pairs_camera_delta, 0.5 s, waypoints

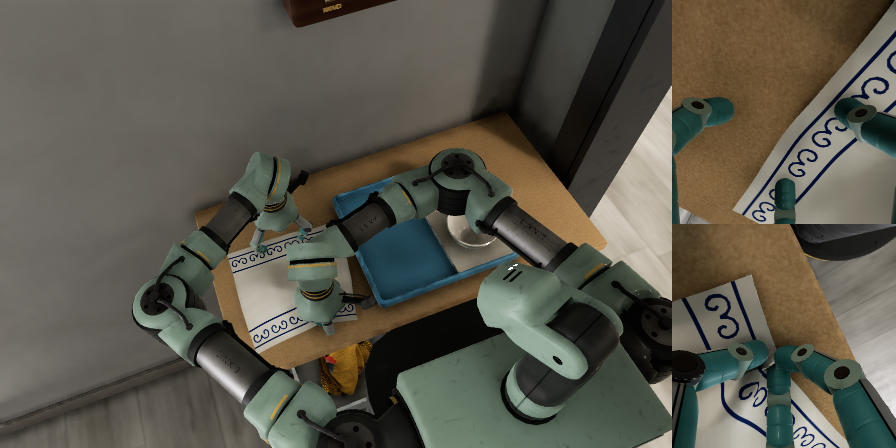R -24 194 1060, 6 57 82, -64 65 -40, 6, tips 0 -22 145, 5 -2 146, -6 -2 146. L -124 15 1169, -1 41 91, 99 16 -6, 83, tips 0 49 147, 43 -25 147, -44 -24 147. Base. Camera 1006, -5 -54 -84

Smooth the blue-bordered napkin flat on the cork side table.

R: position x=+0 y=+2 z=+3 rotation rx=-0.1 ry=+0.0 rz=+0.0 grip=-3 thumb thumb_x=+0 thumb_y=-1 thumb_z=+1 index index_x=-3 index_y=+4 index_z=+0 middle middle_x=+3 middle_y=+3 middle_z=+0 | L: position x=+2 y=-1 z=+6 grip=+2 thumb thumb_x=+0 thumb_y=+2 thumb_z=+0 index index_x=+2 index_y=+0 index_z=+0 middle middle_x=+0 middle_y=-1 middle_z=+0 | base forward=+0 left=+0 turn_left=+0.0
